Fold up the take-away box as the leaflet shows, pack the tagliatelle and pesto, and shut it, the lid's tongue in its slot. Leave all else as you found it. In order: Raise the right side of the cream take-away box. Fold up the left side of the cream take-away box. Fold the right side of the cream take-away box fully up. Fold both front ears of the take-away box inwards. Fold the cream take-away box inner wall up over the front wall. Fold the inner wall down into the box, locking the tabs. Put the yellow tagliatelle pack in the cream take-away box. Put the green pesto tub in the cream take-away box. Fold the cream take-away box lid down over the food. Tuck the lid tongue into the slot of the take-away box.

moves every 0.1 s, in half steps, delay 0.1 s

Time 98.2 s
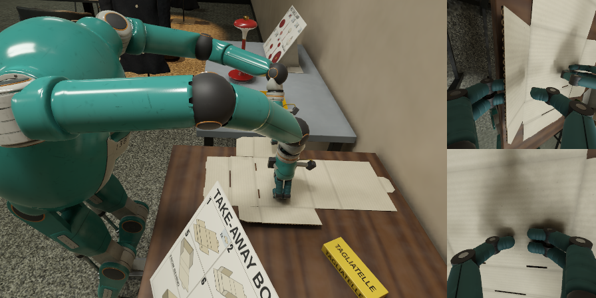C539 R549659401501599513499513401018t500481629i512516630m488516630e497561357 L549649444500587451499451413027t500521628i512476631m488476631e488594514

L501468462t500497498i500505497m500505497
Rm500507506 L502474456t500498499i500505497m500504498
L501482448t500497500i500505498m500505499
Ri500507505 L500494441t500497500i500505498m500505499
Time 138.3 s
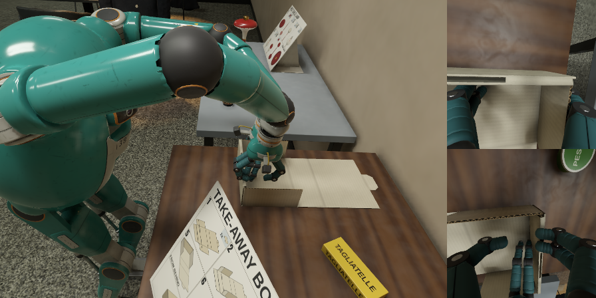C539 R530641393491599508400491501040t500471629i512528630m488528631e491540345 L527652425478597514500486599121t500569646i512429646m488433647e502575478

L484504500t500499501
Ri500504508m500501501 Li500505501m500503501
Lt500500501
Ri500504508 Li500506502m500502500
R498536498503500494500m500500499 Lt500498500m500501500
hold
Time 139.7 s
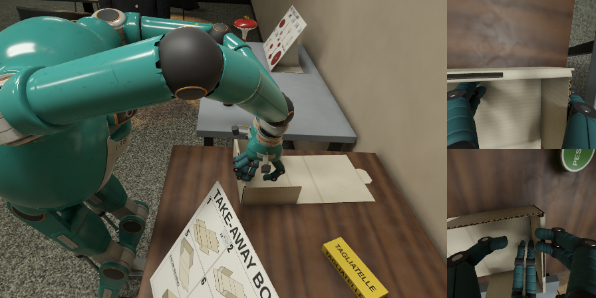C539 R529641393491599508400491501039t500471629i512526629m488528631e491540345 L526652426477596514500486599123t500570645i512429646m488431647e502575479

R497540495i500509509 L499512504t500500501
Ri500510509 Lm500500499
Ri500511509 L497512504
R497542495i500512510 L497512504503504505500i500506501
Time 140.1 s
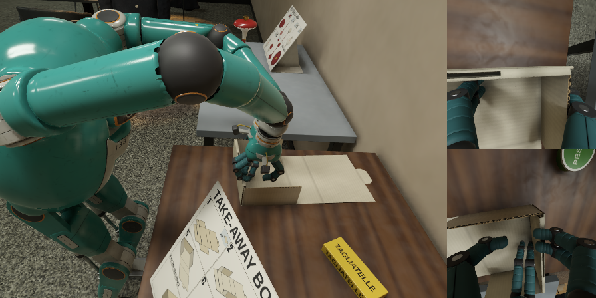C539 R529641393491599509400491501038t500471629i512524629m488528630e491541343 L526652426476596513501486599122t500571646i512432648m488430646e502576479

Lt500499500
Ri500513510 Lt500499500i500505501m500501501
Li500504501
Li500503501
Ri500513510 L494510501506500501500i500502500
R495540495 L490512503510496499500i500501500m500502501
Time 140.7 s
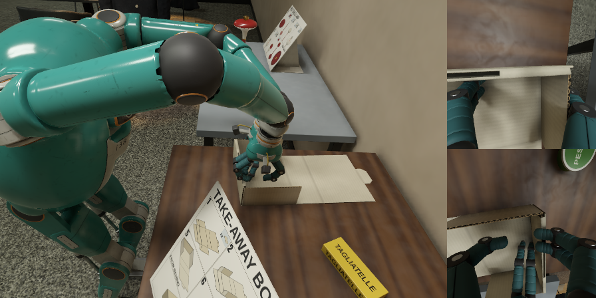C539 R529641393491599509400491501038t500471629i512526629m488528631e492542344 L526652426476596513501486599121t500570646i512434648m488430646e502576479

R495536495i500514510 L488512502512494498500
R495530495 L487514504514494498500i500499500m500502502
R495520495 L489516505512496500500i500498500m500503502
R492510497501500496500i500514509 Lm500504502
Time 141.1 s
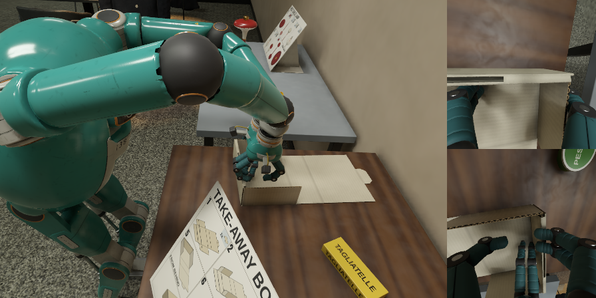C539 R529641393491599509400491501039t500471629i512526630m488528631e492541343 L525651426479596516495483598121t500570646i512434647m488428646e502575479

R494502501497492506500i500515507 Li500497500m500505502
R493494505494482515500
R495490505496484514500i500513503 Lt500501500i500496499m500506502
R495492503i500510501 Lm500507503
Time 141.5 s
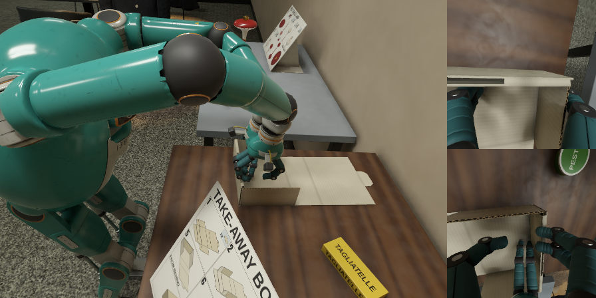C539 R529639393485599505401485495041t500471629i512532637m488528631e492543345 L524651426480597516495483598122t500570646i512433648m488428646e502575480

R498496500i500497496 Li500496499
R502500498500500500500i500490494 Li500496499m500508503
R502502500i500489494 L495518505510500503500i500496498m500509503
Li500496498
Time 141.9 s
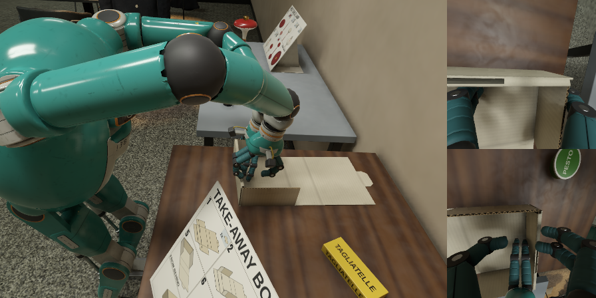C539 R528638393483598504402483492043t500471629i512535635m488528631e492542345 L524651426480597516495482598124t500571646i512432647m488428646e502574480

Ri500496498 L497518506i500496498m500510503
Lm500511502
hold
Li500497499m500511503
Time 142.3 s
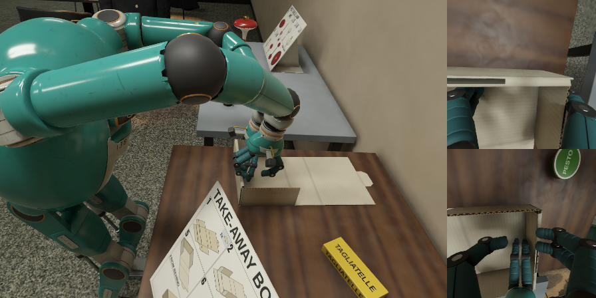C539 R528638393482598504402483492040t500471629i512528631m488528631e492542346 L524651426480597517495482598125t500571646i512430646m488428646e502574480

R502504498 Lt500499500m500511503
R502506498 Lm500512504
hold
Lm500513504
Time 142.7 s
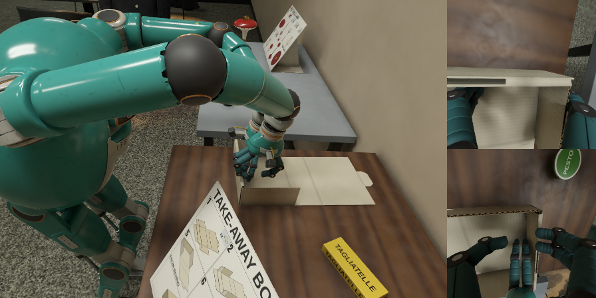C539 R528638393482598504402483492040t500471629i512528631m488528631e492543346 L524651426480597517495482598124t500570646i512430646m488428645e502574479

R502502500
Lt500500499m500513504
R500506500 Lm500514504
R499514496498504500500 Li500498500
R499522494498506502500
R499526496 Lt500500501i500499500m500515505
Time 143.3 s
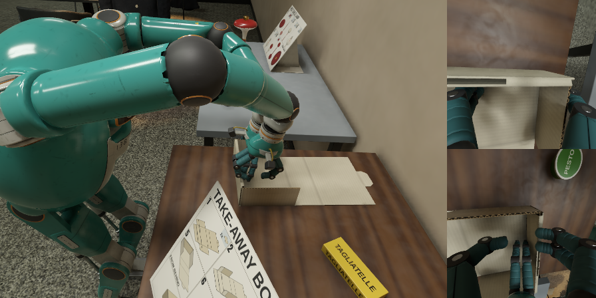C539 R528640393483598504402483494040t500471629i512528631m488528631e492543346 L524651426480597517495482598124t500570645i512430646m488429646e502574479

R500528498
R502530498i500501501 Lm500515505
R500536498
R500538498 L497518508m500516504
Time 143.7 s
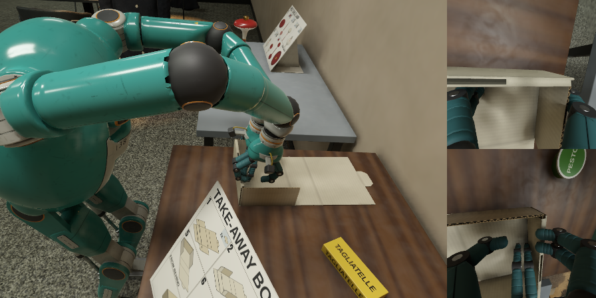C539 R528642393481598504402482495039t500471629i512528628m488528629e493545346 L524651426480597517495482598124t500571646i512430647m488429646e502574479

R498538498i500500504 Li500500499
Ri500500505m500500503
Ri500500506m500500504 Lm500516504
R498536498i500500507m500500505
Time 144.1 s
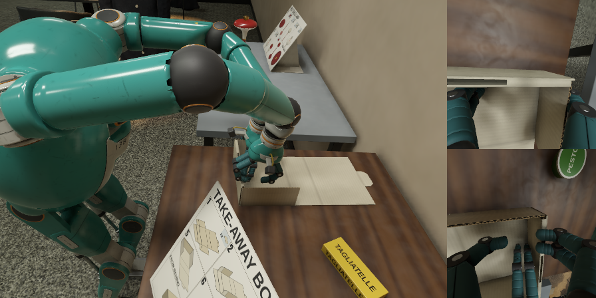C539 R528643393480598504402480495040t500471629i512528627m488528628e494547346 L524651426481597516495482598124t500571646i512430646m488430646e502575479

Ri500500508 Lt500499500m500517504
Ri500502508m500501505
Rm500501505
Ri500503507 Li500500501
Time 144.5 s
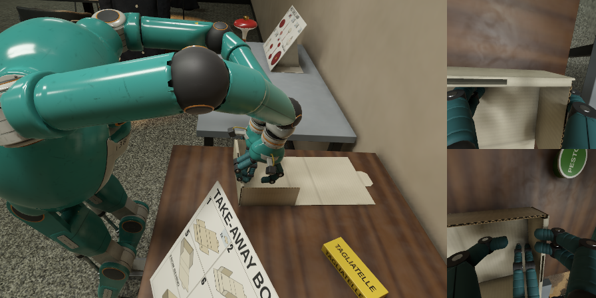C539 R528643393480598504402480495038t500471629i512526629m488527630e494547347 L524651426480597516495483598123t500571645i512430646m488430646e502575479

Ri500504507m500502504 Lm500517504
Rm500503504
R494534497i500505507 L499514510
R494520497 L503504510e500494482
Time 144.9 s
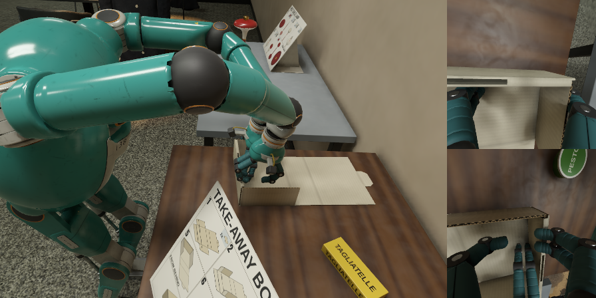C539 R528642393480598504402480495038t500471629i512526630m488526631e494547347 L524651425480597516495483598123t500571645i512430647m488430646e502575479

R494504497i500505507m500504503 L509486511
R494478497 L513454510
R497452494501500494500t500497500i500507503m500504499 L511424506
R504438486t500494502i500506500m500505500 L507404505m500490498
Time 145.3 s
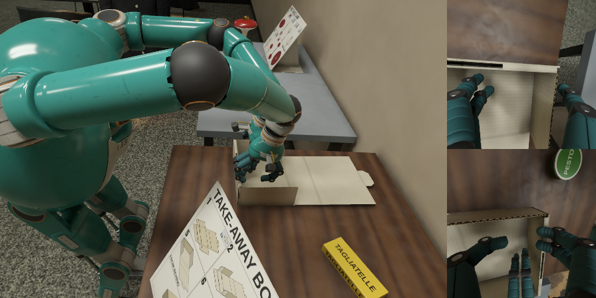C539 R528639392481598504402481495042t500471629i512531637m488530634e493545346 L526644427479596519495479598115t500570646i512430647m488445650e502571479

R511450475500498498500t500493504i500506500m500506503 L499410504500504500500m500486497e495448507
R527470465497494495500t500492507i500505502m500507505 L495442495491518495500t500501500m500486497e495460520
R542486457493492491500t500495506i500504504m500506506 L488478484481530491500e496480530
R553498449489490488500t500492511i500503507m500504508 L481498473477536489500
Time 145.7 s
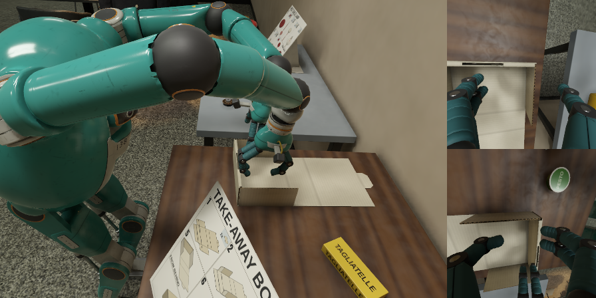C539 R532629386485599502401485493057t500463635i512538638m488537637e490538342 L526628427484597517503484599122t500570646i512430647m488433648e501561481

R561500442488486486500t500497505i500502504m500502504e503502506 L477496463476542487500m500498499
R568506435486484484500t500492507i500509506m500509506e507508507 L465502447479554489500
R576504432484484484500t500498502i500503503m500502503 L457504433483564494500
R577504428484484484500t500490503i500509503m500510503 L449506416483570494500
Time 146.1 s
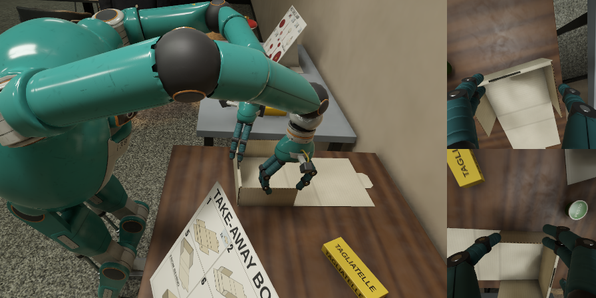C539 R546629373496600492402494483071t500456644i512544644m488544644e490539342 L520628417496600504538498593124t500571646i512430647m488431647e501560486

R579502428484482482500t500489501i500509501m500509501e509532491 L447504402483572494500e503508450
R578508430484482482500t500485501i500516501m500516501e511540491 L451504400483572494500e502510442
R576512432486484482500t500497500i500503500m500503500 L459504401483570492500e502512440
R569522437486486484500t500493500i500507500m500507500 L466508407487558492500
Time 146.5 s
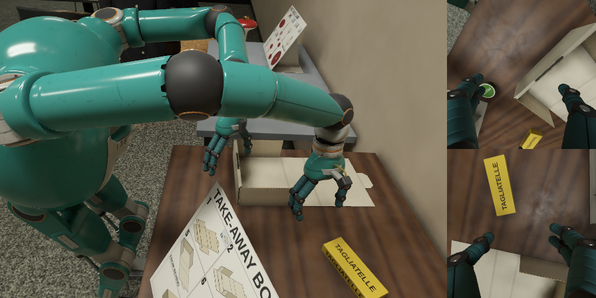C539 R564629357510598481404504471097t500443646i512556647m488556647e493546341 L510628396500600492580504560124t500571646i512430647m488430647e501562476

R564520442486486484500t500498500i500501500m500501500 L474502408489546492500
R555512451490488486500t500490500i500511500m500511500 L480506408491542493500
R542508461491490489500t500488500i500512500m500512500 L484514411491542495500i500499500m500499500
R525504479t500490500i500511500m500511500 L488518410491542493500
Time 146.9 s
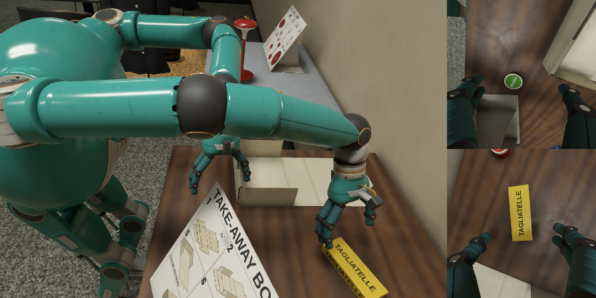C539 R576632346520595475408510462103t500439646i512560647m488560647e495555342 L505629378502599485595503531124t500571646i512430647m488430647e501565461

Rt500493500 L491520418491538493500e483516435
L495512451495522495500
Rt500499500 L500504486
L502502500498502500500
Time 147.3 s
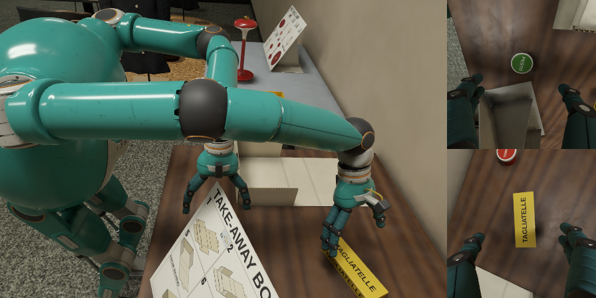C539 R579632343524593474409512460126t500428646i512571647m488571647e495556342 L503632361501598480600500505125t500571646i512429647m488429647e498569448

hold
hold
hold
hold
R498500500
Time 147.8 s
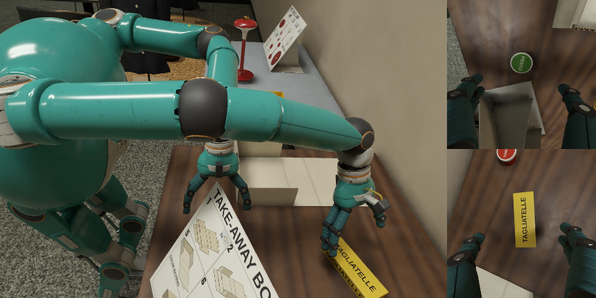C539 R579632343524593473409512460126t500428646i512571647m488571647e495556342 L503632361501598479600500504125t500571646i512429647m488429647e498569448

hold
hold
R500500500
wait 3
Rt500499500i500501500m500501500
Rt500498500i500502500m500502500
Rt500497500i500503500m500503500
hold
hold
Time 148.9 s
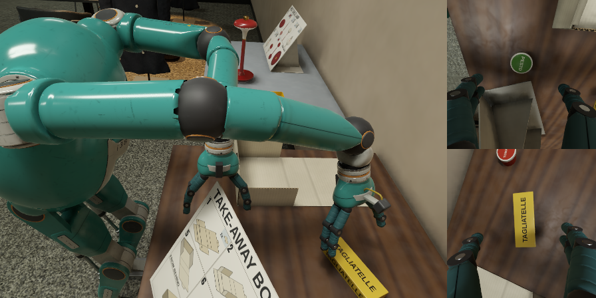C539 R579632343524593473409512460126t500425645i512574647m488574646e495556342 L503632361501598479600500504125t500571646i512429647m488429647e498569448

hold
hold
hold
Lt500501500
Lt500502500i500499500m500499500
Lt500503500i500498500m500498500
Lt500503500i500497500m500497500
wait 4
R500504500t500501500i500499500m500499500 L500504502t500499500i500501500m500501500
R501524504t500505500i500495500m500495500 L499524504t500495500i500505500m500505500
R503544508t500509500i500491500m500491500 L499546506t500491500i500509500m500509500
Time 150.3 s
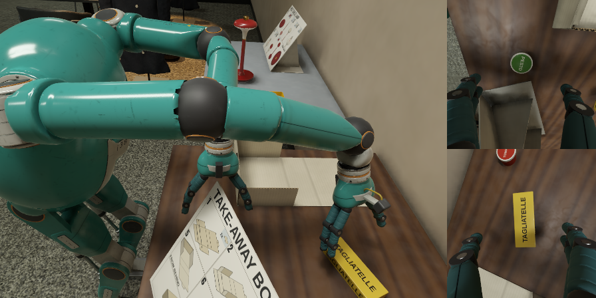C539 R579632343524593473409512460126t500425646i512574647m488574647e495556342 L503633362501598479600500504126t500575645i512426647m488426646e498569448

R503554508t500512500i500489500m500488500 L497556506500498502500t500488500i500511500m500512500
R501554504500500498500t500510500i500489500m500489500 L499554504t500490500i500511500m500512500
R500556502t500508500i500489500m500489500 L499554504t500492500i500511500m500511500
R500556500t500506500i500489500m500489500 L499552504t500494500i500511500m500511500
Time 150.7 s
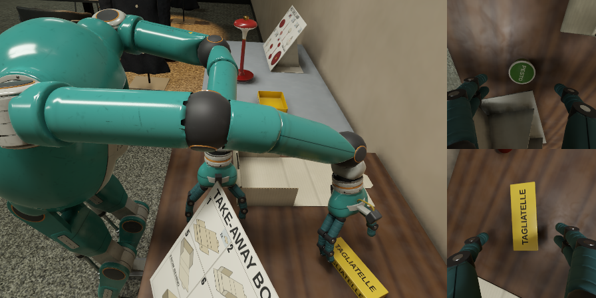C539 R579643345524593474409512460108t500437646i512562647m488561647e497563344 L503643363501598479600501505107t500563646i512438647m488439647e498576449

R502546500t500505500i500489500m500489500 L499544504t500495500i500511500m500510500
R502532498t500506500i500489500m500493500 L498532502t500494500i500511500
R498518500t500507500i500491500m500496500 L498520500t500493500i500509500m500505500e497502495
R496510499t500508500i500496500m500495500 L498510500t500492500i500504500m500505500e498498498
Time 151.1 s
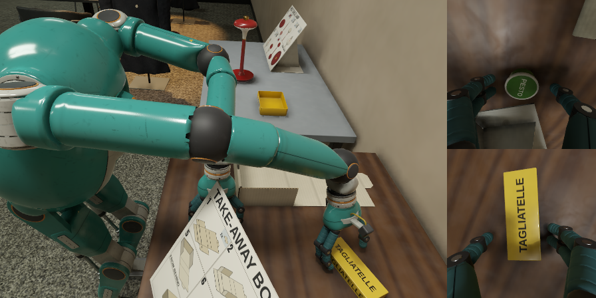C539 R580653345524593474409512460088t500444646i512549647m488550647e497570346 L503653363501598479600501505088t500556646i512451647m488450647e497582449

R498510500t500508500i500497500m500495500 L500504500t500492500i500503500m500505500
Rt500502500i500499500m500499501 Lt500495500i500500499m500500499
Rt500502500i500494500m500494501 Lt500498500i500506500m500504500
Rt500509499i500488499m500488500 Li500503500
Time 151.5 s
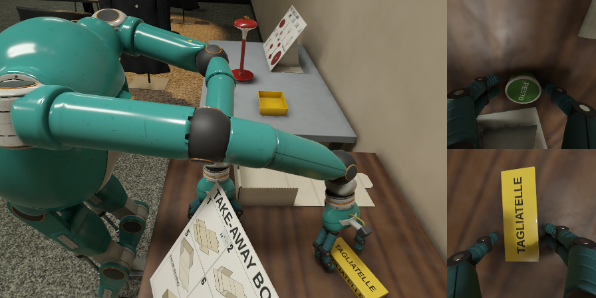C539 R579653344524593473409512460076t500452646i512544647m488547646e497571346 L502654363501598479600500505075t500547646i512456647m488455647e497581449

Rt500518498i500483498m500482499 Lt500492499i500510500m500512500
Rt500521497i500482497m500478498 Lt500489500i500512500m500512500
Rt500521496i500482496m500477497 Lt500489500i500512500m500512500
Rt500520496i500479496m500482498 Lt500488500i500512500m500512500
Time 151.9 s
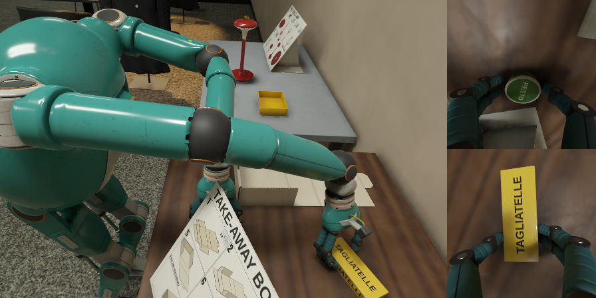C539 R579654345524593473409512460053t500464645i512533646m488534645e497571346 L502654363501598479600500505061t500542646i512464647m488463647e497581449

Rt500520495i500479496 Lt500488500i500512500m500512500
Rt500521495 Lt500491500i500511500m500508500
Lt500492498i500505498m500505498
Rm500485497 Lt500484495i500511496m500511496
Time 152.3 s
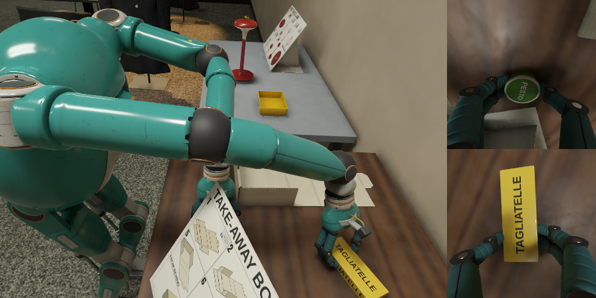C539 R579653345524593473409512460051t500464645i512531646m488532646e497571346 L502654363501598479600500505045t500534647i512473648m488471647e497581449

Lt500477492i500516494m500516495
hold
Lt500477493i500519494m500518495
hold
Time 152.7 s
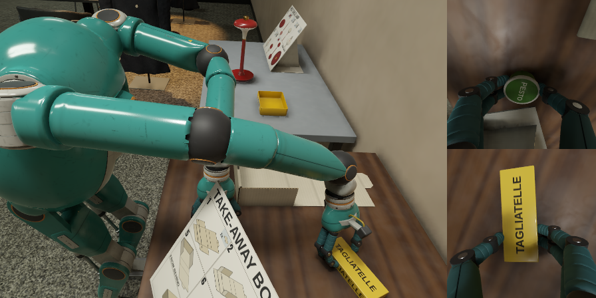C539 R579654345524593473409512460051t500464645i512531646m488532646e497571346 L502654363501598479600500505043t500532645i512473647m488471646e497581449

hold
R502498502 L500490500
R502486502 L500478502
R497462504 L497456506
R493440507 L492436511
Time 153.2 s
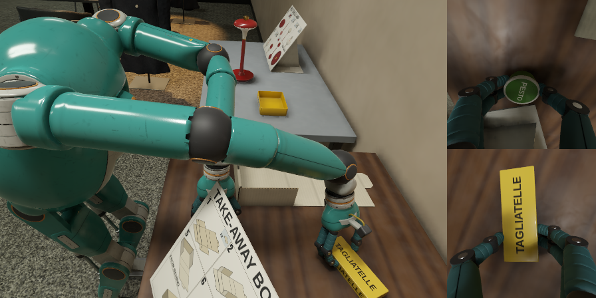C539 R579653345524593474409512460051t500464645i512531646m488532646e497570345 L502652364501598479600501505043t500532645i512473647m488471646e498580449

R488426514 L491424523
R485426522 L489426537502496500500
R481434534 L485438563506480501500e511448550
R474450543500502502500 L480454588512460504500e511450564
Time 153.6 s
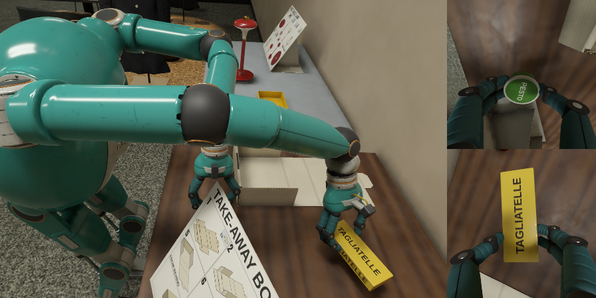C539 R577638348525593474409513460051t500464645i512531647m488532646e496557342 L501637368501598479600500506043t500532645i512473647m488471646e500572455

R469466546500510500500 L480470614513452506500e509462582
R465480550500520500500e498476516 L482482629513450506500e505472596
R464486554500524500500e499482524 L489490626510448503500e499474599
R462494555500524502500 L496500617508448499500
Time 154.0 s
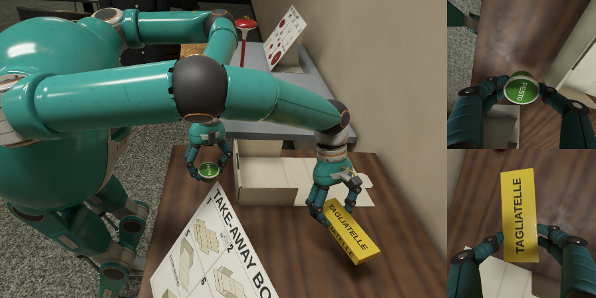C539 R570630358523593472407513467051t500464645i512531647m488532646e494548344 L496629392504599488592501538043t500532645i512473647m488471646e502562473

R458492559500524500500 L499504613508448499500
R455494562500524500500 L497504611506448499500
R457496565500522502500 L498500603506452497500
R463498564500520502500 L500498589506458499500
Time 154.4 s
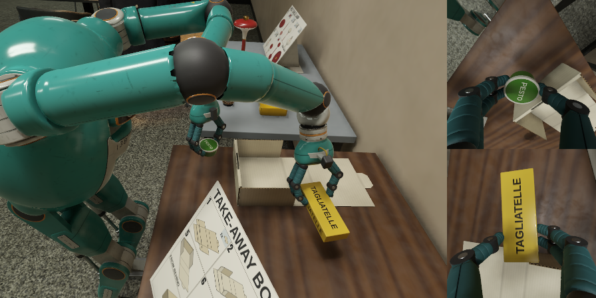C539 R561629370517593468402513484051t500464645i512531647m488532646e494544351 L496629417509600495571497571043t500532645i512473647m488471646e499559493

R474502545500514500500 L498500558504472501500
R487500522 L498502530504486501500e491490521
R495498505500502500500 L499500510
hold
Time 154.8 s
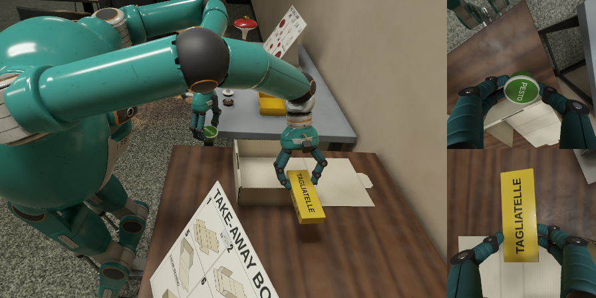C539 R555628380514593467401513495051t500464645i512531647m488532646e493543357 L495629431510600500553495584043t500532645i512473647m488471646e495558504

L500500500500500500500
hold
L500500500
hold
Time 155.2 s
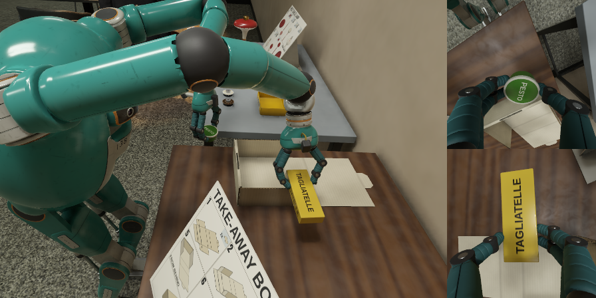C539 R555628380514593467401513495051t500464645i512531647m488532646e493543357 L495629431510599501553494585043t500532645i512473647m488471646e495557504

L498500500
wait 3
R485496548
R471494597
R464494614500502500500
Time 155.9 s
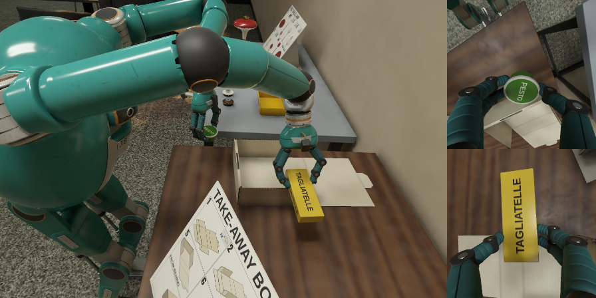C539 R554628383513593467401513495051t500464645i512531647m488532646e493543359 L495629431510599501553494585043t500532645i512473647m488471646e495557504

R467498605
R477500592
R486504585
R493518578500502500500
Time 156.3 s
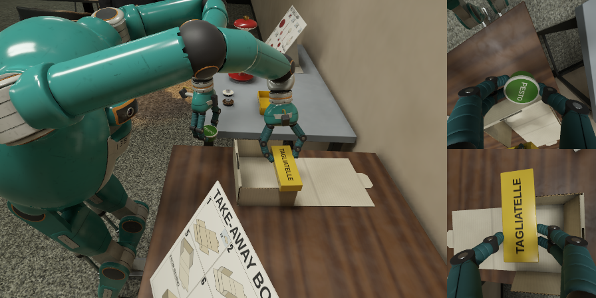C539 R547627406513593467401513496051t500464645i512531647m488532646e492546375 L495629431510599501553494585043t500532645i512473647m488471646e495557504

R497532564
R501548536
R502560512
R502568500
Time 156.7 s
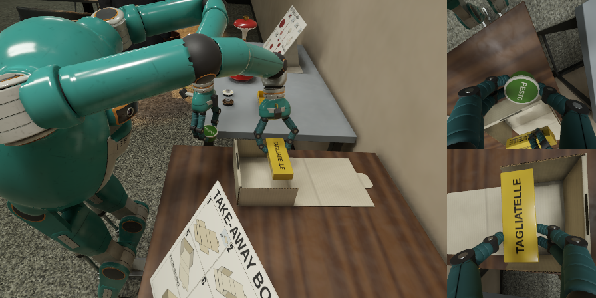C539 R546634420513593467401512497051t500464645i512531647m488532646e491556387 L495629431510599501553494585043t500532645i512473647m488471646e495557504

R500570498
R501560496
R498546498
R498528500
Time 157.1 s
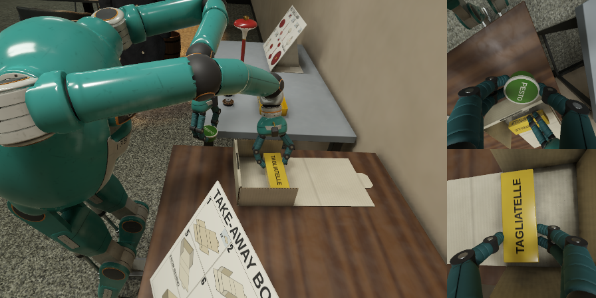C539 R546649419513593467401512497051t500464645i512531647m488532646e491566389 L495629431510599501553494585043t500532645i512473647m488471646e495557504

R498518502t500516497i500485496m500489498
R500510502t500505499i500495499m500496499
R500506502t500499500i500501500m500501500
Rt500498500i500502500m500502500
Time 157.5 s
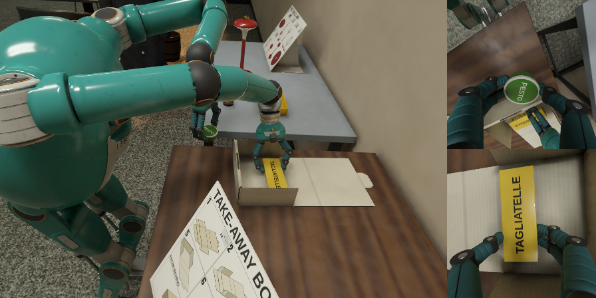C539 R546653419513593466401513497051t500463645i512531646m488532646e491569390 L495629431510599501553494585043t500532645i512473647m488471646e495557504

Rt500498500i500504500m500504500
Rt500497500i500505500m500505501 Lt500479494m500519495
Rt500496500i500508500m500509501
Ri500506500m500510501
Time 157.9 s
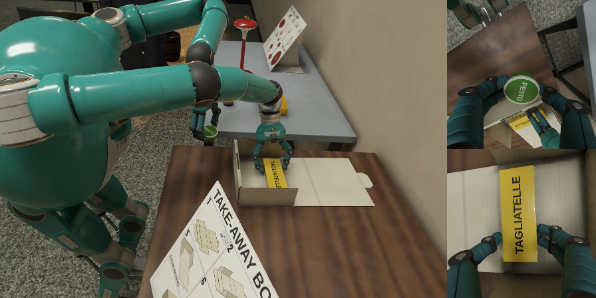C539 R547653419513593466401512497056t500460645i512533646m488533645e491570390 L495629431510599501553494585043t500532645i512473647m488471646e495557504

Rt500500501m500512501
Rt500502500m500512502
Rt500498500i500504500m500517501
R496502501t500496500i500506500m500519501
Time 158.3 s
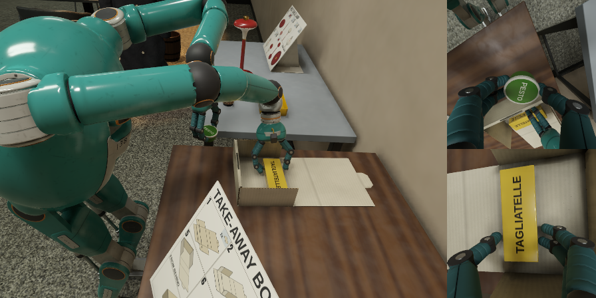C539 R547653420513593467401513497062t500458646i512540646m488535645e491570390 L495629431510599501553494585043t500532645i512473647m488471646e495557504

R498496502i500505500m500521501
R498478500m500518500
R498458500m500512500e500460498
R500434500m500496500e499444494
